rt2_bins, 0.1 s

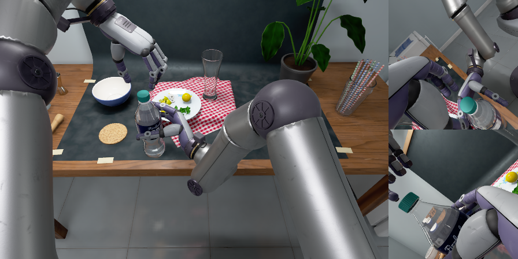R 536 185 152, 4 100 4, 100 -4 2, 106, tips 16 -11 136, 28 113 137, 6 114 138, -17 114 134. L 546 182 287, 0 0 -100, 18 98 0, 52, tips 16 -17 137, 26 -85 138, 5 -86 138, -15 -86 134. Camera 74 13 635, 67 5 -74, 7 -100 -1

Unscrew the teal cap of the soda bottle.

0 127 130 125 126 130 128 0 128 128 128 128 128 128 128 128 128 128 128 128 126 128 126 128 128 128 131 128 128 128 128 128 128 128 128 128 128 128 128
